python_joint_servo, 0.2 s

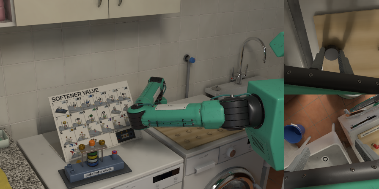R joints 81 66 -61 122 98 -110 56, 461 -333 216, 0 0 -100, 0 100 0, 110. L joints 67 51 -66 85 -104 94 34, 652 373 31, 0 -1 -100, 5 -100 1, 32. Torso joints 604. Base. Camera -1030 911 869, 90 -25 -37, -26 -97 2
right.servo_j([1.420, 1.159, -1.061, 2.125, 1.718, -1.916, 0.976])
right.gripper.move(0.110)
left.servo_j([1.175, 0.884, -1.158, 1.484, -1.823, 1.635, 0.590])
left.gripper.move(0.032)
torso.move(0.604)
base.move(0.000, 0.000, 0.000)

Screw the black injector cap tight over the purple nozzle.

left.servo_j([1.176, 0.886, -1.157, 1.492, -1.821, 1.640, 0.605])
left.gripper.move(0.021)
